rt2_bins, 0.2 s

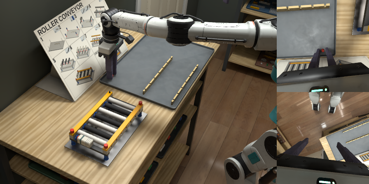R 439 33 1103, 0 0 -100, 0 100 0, 128. L 515 589 841, 0 0 -100, -60 80 0, 25. Base. Camera -530 1118 1732, 65 -41 -64, -51 -86 4

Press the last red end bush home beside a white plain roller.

0 128 128 128 128 128 128 0 128 128 128 128 128 128 255 128 128 128
